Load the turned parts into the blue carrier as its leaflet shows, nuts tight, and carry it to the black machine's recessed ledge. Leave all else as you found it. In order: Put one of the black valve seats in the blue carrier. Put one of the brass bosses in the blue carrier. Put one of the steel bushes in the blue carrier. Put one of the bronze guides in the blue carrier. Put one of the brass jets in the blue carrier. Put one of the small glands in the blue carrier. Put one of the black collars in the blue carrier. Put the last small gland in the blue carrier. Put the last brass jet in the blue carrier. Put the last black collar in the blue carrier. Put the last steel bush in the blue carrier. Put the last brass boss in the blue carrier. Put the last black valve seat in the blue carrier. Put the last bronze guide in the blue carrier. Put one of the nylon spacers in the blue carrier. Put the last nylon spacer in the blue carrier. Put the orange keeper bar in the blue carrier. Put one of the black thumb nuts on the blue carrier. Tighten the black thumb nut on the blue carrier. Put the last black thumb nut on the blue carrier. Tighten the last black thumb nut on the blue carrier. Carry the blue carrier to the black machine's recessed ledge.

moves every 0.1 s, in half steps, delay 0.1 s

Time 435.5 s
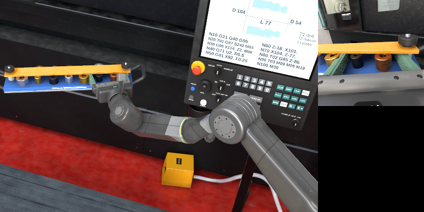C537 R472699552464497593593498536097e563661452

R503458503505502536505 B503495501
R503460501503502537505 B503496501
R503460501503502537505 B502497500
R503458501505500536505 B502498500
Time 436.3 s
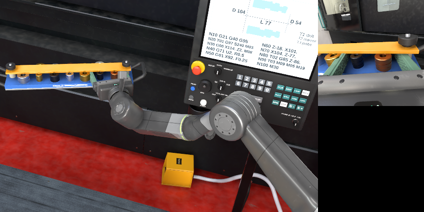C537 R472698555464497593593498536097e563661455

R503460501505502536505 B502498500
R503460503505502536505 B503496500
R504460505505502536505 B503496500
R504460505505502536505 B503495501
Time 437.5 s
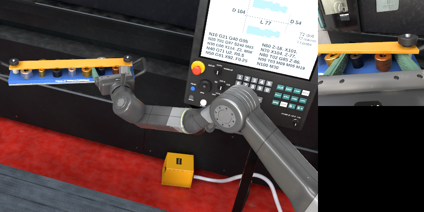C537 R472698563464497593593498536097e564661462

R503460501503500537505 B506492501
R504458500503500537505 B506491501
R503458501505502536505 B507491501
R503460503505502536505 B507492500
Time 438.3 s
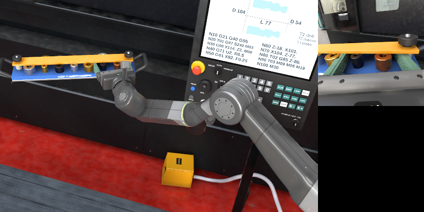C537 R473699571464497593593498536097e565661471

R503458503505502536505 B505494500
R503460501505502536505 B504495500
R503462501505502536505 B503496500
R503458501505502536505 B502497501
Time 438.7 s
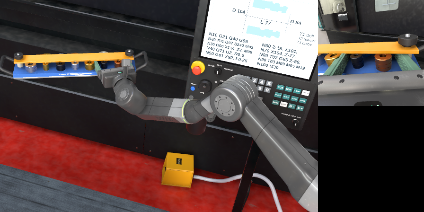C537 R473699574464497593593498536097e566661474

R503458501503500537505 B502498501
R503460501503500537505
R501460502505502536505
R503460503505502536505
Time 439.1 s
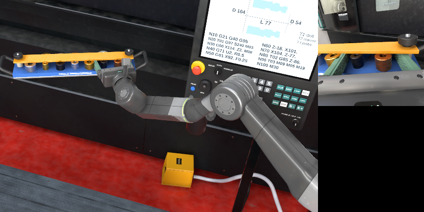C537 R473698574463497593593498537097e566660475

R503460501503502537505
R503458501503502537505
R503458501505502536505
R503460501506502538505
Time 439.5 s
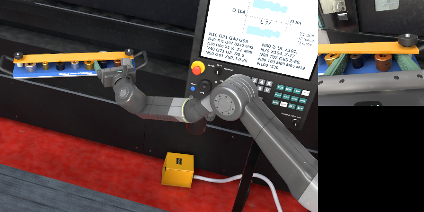C537 R473698574463497593593498536097e566661475

R503460503506502538505
R503460503503502537505
R503460503503502537505
R503460501505502536505
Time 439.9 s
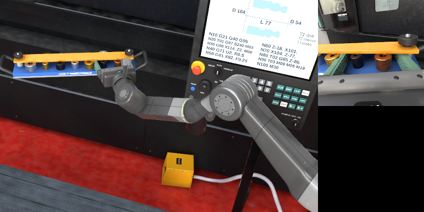C537 R473698574464497593593498536097e566661475

R501458502505500536505
R503460501505500536505
R503460501503502537505
R503460503503502537505
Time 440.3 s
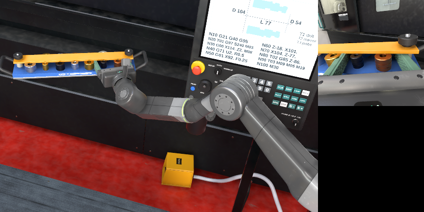C537 R473698574463497593593498537097e566661475

R503458503505502536505
R503458501505502536505
R503458501503502537505
R503460501504502539505
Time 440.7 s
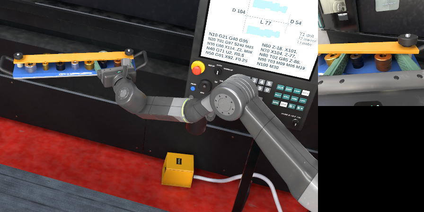C537 R473698574463497593593498537097e566661475

R503460501506502538505
R503460503505502536505
R503460503505502536505
R503460503503502537505
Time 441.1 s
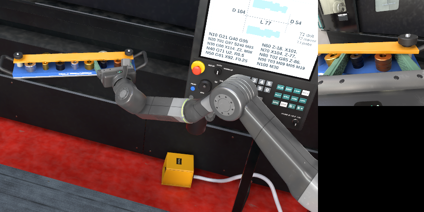C537 R473698574463497593593498537097e566661475

R503458501503502537505
R503458501505500536505
R503458501505500536505
R503460503505502536505
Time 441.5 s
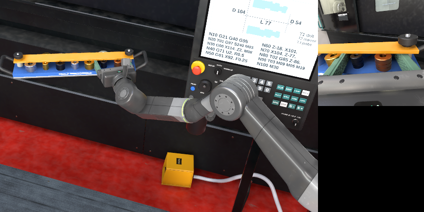C537 R473698574463497593593498537097e566661475

R503460503505504536505
R503460501503502537505
R503460501503500537505
R503458501505500536505
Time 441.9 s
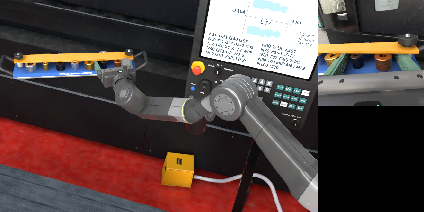C537 R473699574463497593593498537097e566661475

R503460503505502536505
R506496498500500500505
R505496496500500500505
R501490497501500519505
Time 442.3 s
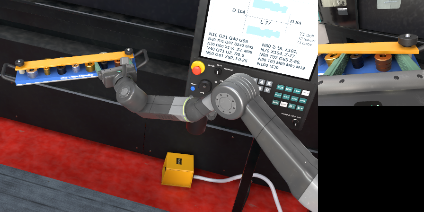C537 R474701574463504593592486538097e566660475

R495450504507500536505
R507494497501500502503
R507504495500498500503
hold
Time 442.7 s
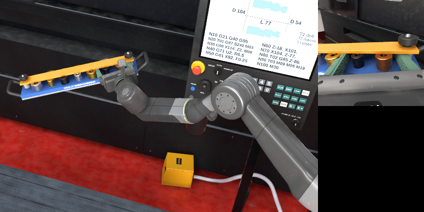C537 R475707573464512592589476538096e566659474

hold
R507492495501500502500
R509500495
R499498498504496511504
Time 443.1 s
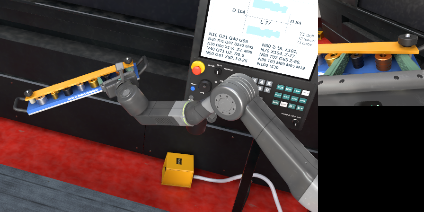C537 R477714572467521592587469539096e565659473

R489454506510494522504
R495442504512498525504
R498458501509500524504
R496466501505502526504
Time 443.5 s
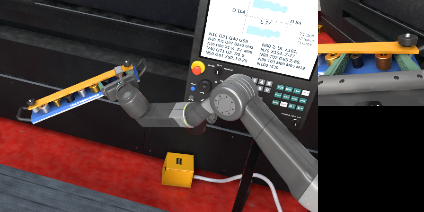C537 R477716572465521591585466541096e565660473

R494462502505502526504
R494458500507500525504
R497460499507500525504
R494460502507498525504
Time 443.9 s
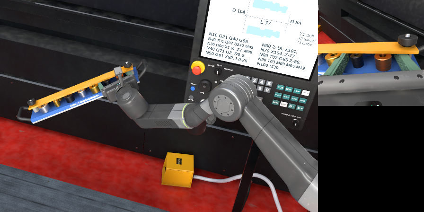C537 R477716572466522592586466539096e565660473

R496462506506498528504
R496460506506500528504
R496458501507502525504
R496460500507500525504
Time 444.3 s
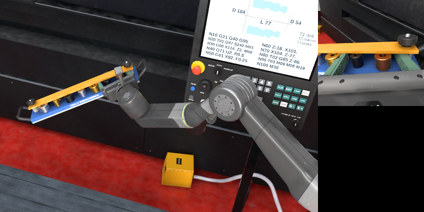C537 R477716572466521592586467540097e565660473

R496462500505498526504
R496462501507498523504
R497460503507500525504
R496460501507498525504
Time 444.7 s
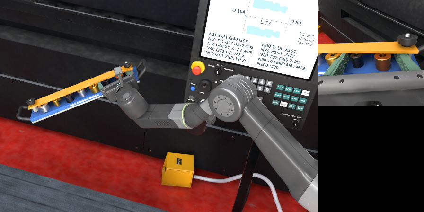C537 R476716572466521592585466540097e564660473

R498460501505500526504
R496460501505500526504
R496462501505498526504
R496462500507496523504
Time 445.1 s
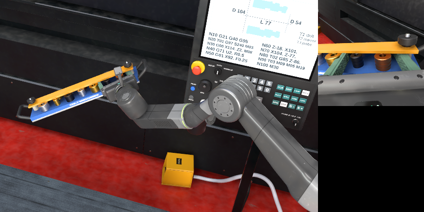C537 R476716572466521592586467539097e564661473

R496460501507498523504
R496458501507498523504
R496460501505498526504
R496460501507500525504
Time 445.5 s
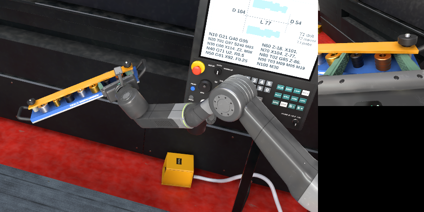C537 R477716572466522591586467540096e565660473

R496460501507500525504
R496462501507500525504
R497462503506502528504
R497462503506502528504
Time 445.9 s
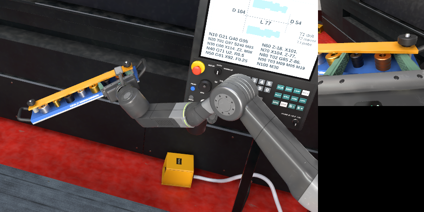C537 R476716572465522591585466541096e565660473

R496462501507502525504
R496460501507500525504
R496460500507500525504
R498460501507502525504
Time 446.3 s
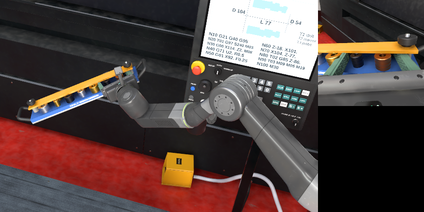C537 R476716572465522591585466541096e565660473

R497460503507502525504
R497462503505500526504
R496460501505500526504
R498460501507500525504
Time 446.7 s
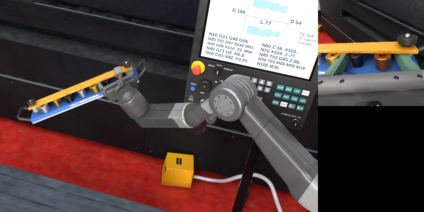C537 R476716572465522591585467541096e565660473

R496460501508500527504
R496462501507500525504
R496460501507500525504
R496462500507500525504
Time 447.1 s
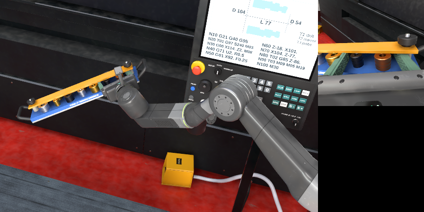C537 R476716572466521591585467540096e565660473

R496462501507500525504
R496462501507500525504
R498460501505500526504
R498458501505500526504
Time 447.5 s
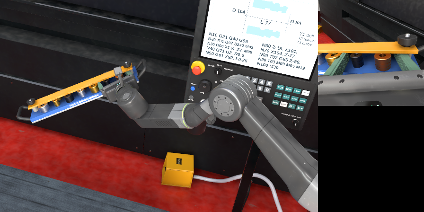C537 R476716572466521591585467540096e565660473

R496456501508500527504
R496454501509500529504
R497450503508500533504
R499446503507500536504
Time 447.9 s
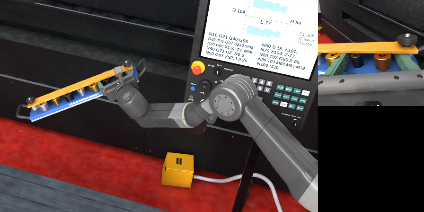C537 R476715572465520591586468540096e565660473

R498440501509500540504
R497438499509500541504
R496436501510500543504
R499434503509500546504
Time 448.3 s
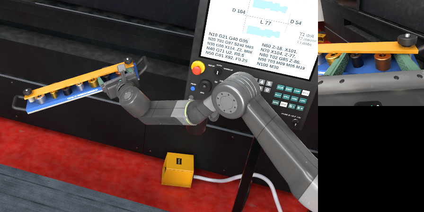C537 R476710572462515591588474540096e566658474

R501432502508500548504
R501430502507502551504
R501432502507502551504
R501434504507502551504
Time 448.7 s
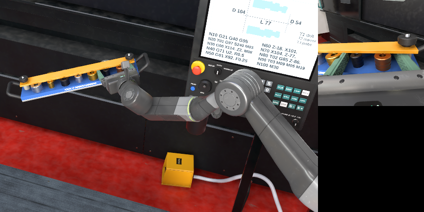C537 R476704572460507591590484541096e568656474

R501436502507502551504
R503438501508502548504
R503440501507502547504
R503444503504502545504
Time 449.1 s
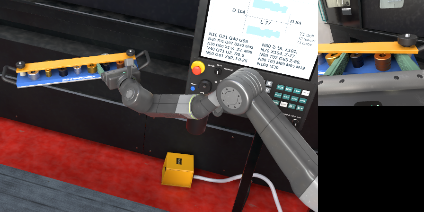C537 R475699572458501591591492542096e569655474

R503448503504502544504
R503450501505504541504
R503456501506504538504
R503458501505502536504
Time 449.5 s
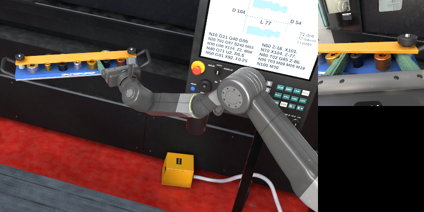C537 R476696572459497591591497541096e569654474

R503460501503500537504
R503458501503502537504
R503458503503502537504
R503460503503502537504
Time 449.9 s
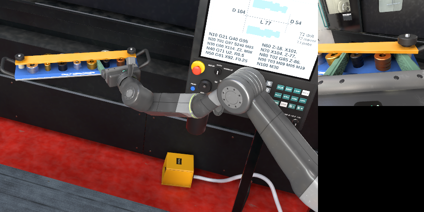C537 R475696572459497591591497541096e569654474

R503460501503502537504
R503460501503502537504
R503460501503502537504
R503460503505502536504
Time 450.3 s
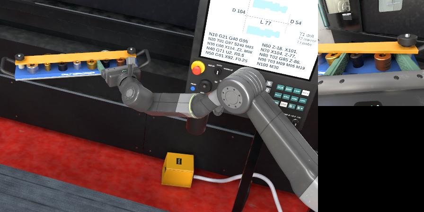C537 R475696572458498591591497542096e569654474

R503458503505502536504
R503458503503502537504
R503458501503502537504
R503460501504502539504
